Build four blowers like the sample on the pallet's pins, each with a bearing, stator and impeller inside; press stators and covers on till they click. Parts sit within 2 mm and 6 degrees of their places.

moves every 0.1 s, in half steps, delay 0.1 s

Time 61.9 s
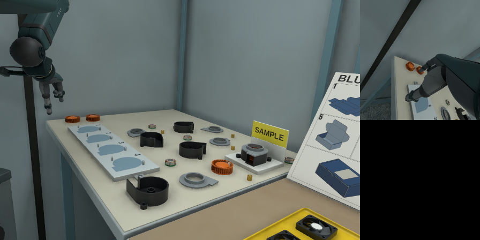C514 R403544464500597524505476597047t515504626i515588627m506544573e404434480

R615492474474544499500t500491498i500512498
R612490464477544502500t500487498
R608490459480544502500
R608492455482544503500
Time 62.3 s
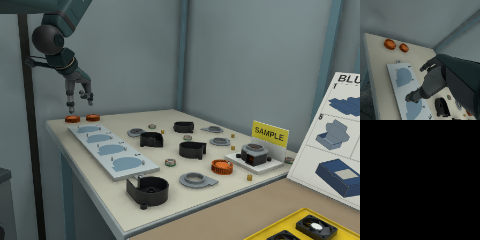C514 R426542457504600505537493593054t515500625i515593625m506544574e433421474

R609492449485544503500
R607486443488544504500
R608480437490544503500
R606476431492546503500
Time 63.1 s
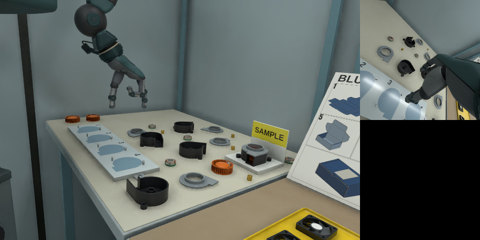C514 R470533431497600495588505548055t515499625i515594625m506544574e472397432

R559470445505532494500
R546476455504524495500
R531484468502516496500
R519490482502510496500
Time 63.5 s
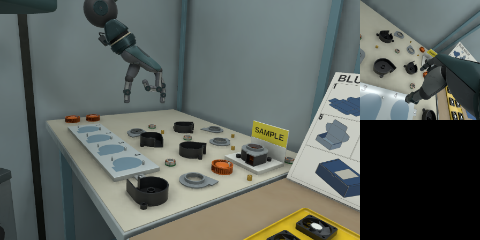C514 R481528421499600499596501528055t515499625i515594625m506544574e474389416

R510496490
hold
R499500498500500500500
hold
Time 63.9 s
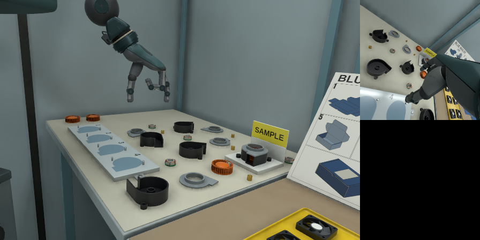C514 R483527419500600500597500525055t515499625i515594625m506544574e474388413

R500500500
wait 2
R501504492503508500500
R505510479506516498500
R506522461514530495500
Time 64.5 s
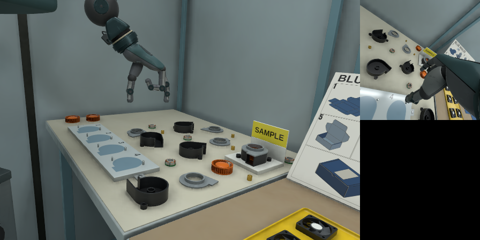C514 R483527418500600501597500523055t515499625i515594625m506544574e475389412

R507532441521546495500
R508540425524556493500
R509544417527562490500
R509546413529564489500
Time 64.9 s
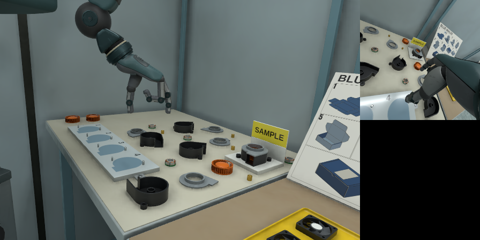C514 R485534408506599514599495491055t515499625i515594625m506544574e483400402

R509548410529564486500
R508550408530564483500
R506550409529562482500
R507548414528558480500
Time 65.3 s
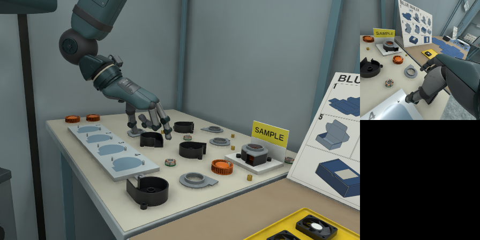C514 R488544390526592528583494444055t515499625i515594625m506544574e487419382

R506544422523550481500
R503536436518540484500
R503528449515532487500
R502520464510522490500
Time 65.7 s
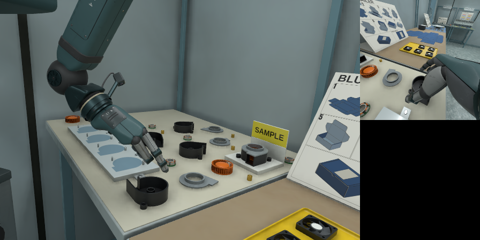C514 R490553374549582531556498417055t515499625i515594625m506544574e485434367

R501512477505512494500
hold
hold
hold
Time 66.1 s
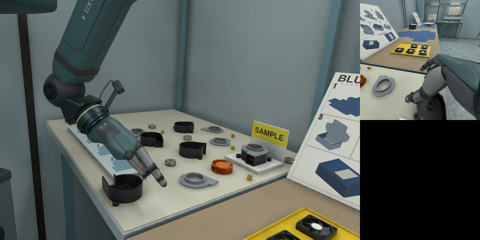C514 R491556369557577529546500411055t515499625i515594625m506544574e483439363

hold
hold
R500486500
R496472501
R475472503498500504500
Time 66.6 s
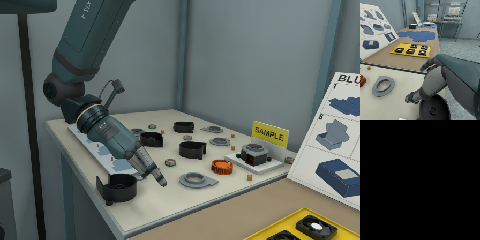C514 R491554369556577529546500411055t515499625i515594625m506544574e483437362

R452482505497500507500
R441504508496500508500
R440524509496500508500
R456526507
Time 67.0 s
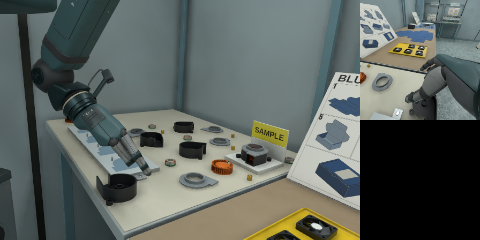C514 R482551370553580527546500411055t515499625i515594625m506544574e482437360

R474518504498500504500
R487510502
hold
hold
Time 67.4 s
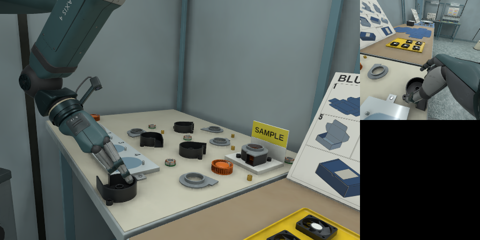C514 R475555371551582526546500411055t515499625i515594625m506544574e480443358

hold
hold
R498508501
R497520500
R497530500
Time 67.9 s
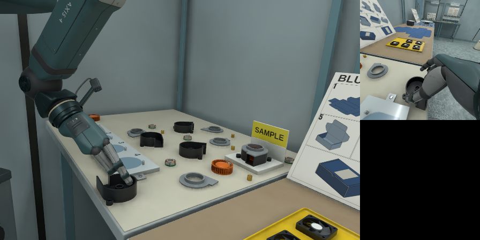C514 R475557371550582526546500411055t515499625i515594625m506544574e480444358

R497536500
R498530501
R500518500
R500508500
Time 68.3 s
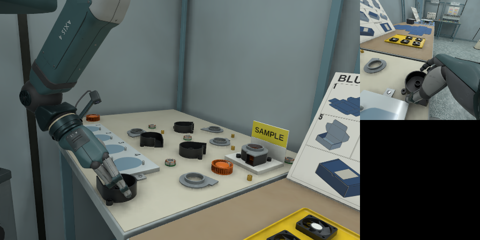C514 R474563371551582526546500411055t515499625i515594625m506544574e479450359

hold
hold
R499500498498500501500t499504500i500493501
hold
Rt499504500i500494500
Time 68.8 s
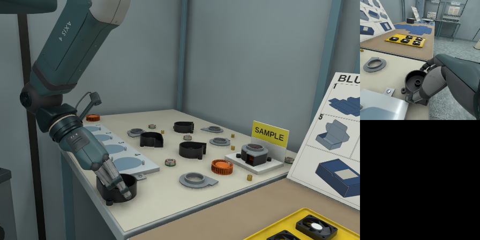C514 R474564371550583526546500411052t516500625i515591626m506544574e479451359

R500502500500500500500t500504500i500497500
Rt500500499i500501500
R500500500t500504500i500497500m500500499
Rt500508501i500492500m500500497
Rt500510501i500490500
Rm500500497
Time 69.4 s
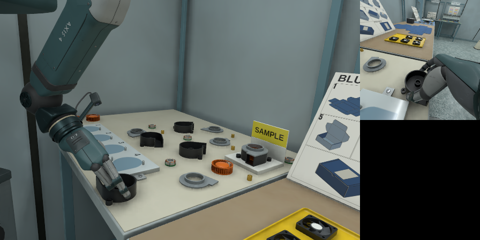C514 R474564371550583526546500411047t515504624i515587625m506544573e479451359

Rt500511500i501489500m500500497
Rm500500497
Rm500500497
Rm500500497
hold
Rm500500497
Rt500513500i501487500
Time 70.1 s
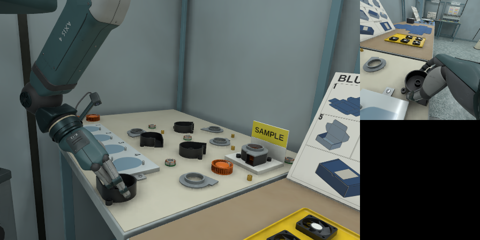C514 R474564371550583526546500411046t515505625i515587626m506544566e479451359

Rt500520499i501479498m500501498
Rt500522499i501478498m500501498
hold
R500498500t501522498
R500484500
R498468501
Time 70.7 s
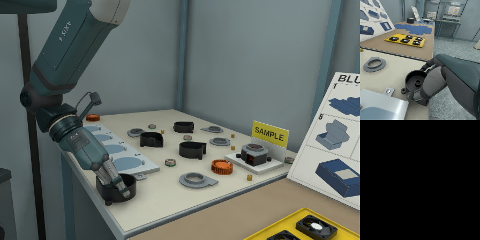C514 R474564371550583526546500411045t515505625i515586625m506545563e479451359

R494448509500498500500
R487434524500494500500
R477446551500484500500
R466466576500476500500
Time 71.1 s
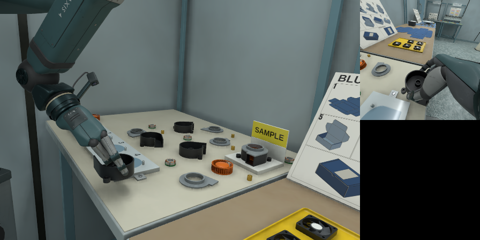C514 R472552375549583528549500413045t515505624i515586625m506545563e481443360

R461486590502470499500
R456496593502464499500
R456500593502460499500
R456500593502456499500
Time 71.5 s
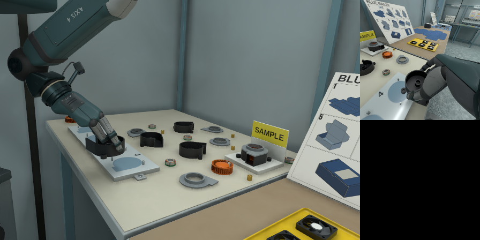C514 R463549394541583538569500427045t515505624i515586625m506545563e486449377

R457500595502452499500
R457500595502448499500
R458502592500446500500
R458500592500444500500
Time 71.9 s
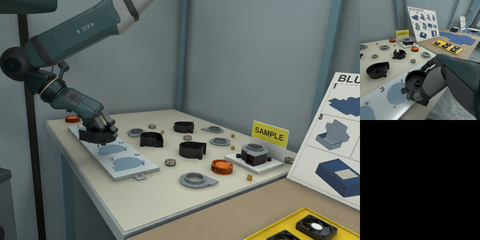C514 R453549414524583551590500457045t515505624i515586625m506545563e485456407

R459500594501444502500
R457500595501444502500
R457500595502446499500
R457498595502448499500
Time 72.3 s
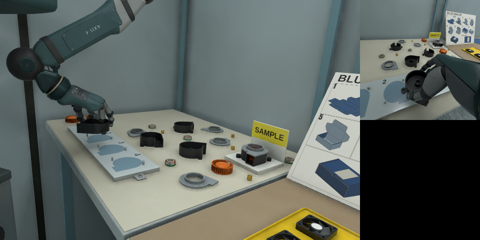C514 R443549434501583556600500498045t515505624i515586625m506545563e473454440

R457498595501452502500
R456500596501456502500
R456502596501460502500
R456504593500464500500
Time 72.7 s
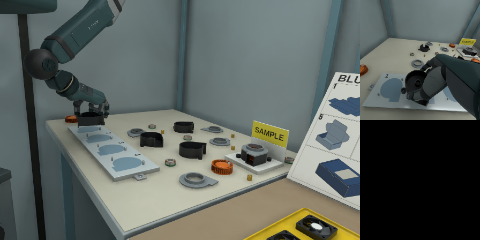C514 R433549455481582554594500533045t515505624i515586625m506545563e454445464

R463516578500472500500
R469526564500478500500
R479526542498486501500
R489518523
